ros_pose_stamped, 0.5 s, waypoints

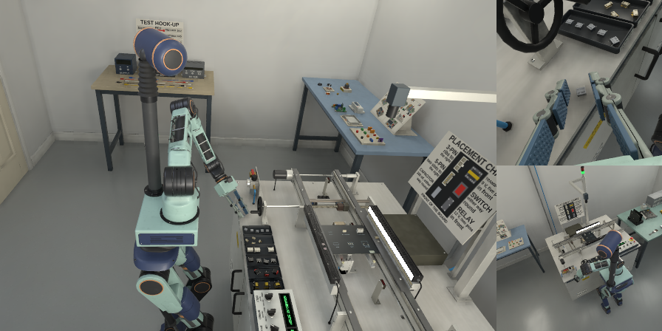R 311 252 -6, 55 -56 -62, -71 -71 0, 31. Base. Camera 118 -1007 1066, 13 84 -53, 99 -10 9
pose: {position: {x: 0.3113, y: 0.2524, z: -0.0060}, orientation: {x: 0.831, y: -0.344, z: 0.403, w: 0.168}}
gripper: {position: 0.0314}
base: {forward: 0.0000, left: 0.0000, turn_left: 0.000}

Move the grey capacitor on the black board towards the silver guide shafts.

pose: {position: {x: 0.3056, y: 0.2583, z: -0.0119}, orientation: {x: 0.668, y: -0.276, z: 0.638, w: 0.267}}
base: {forward: -0.0001, left: 0.0000, turn_left: 0.000}
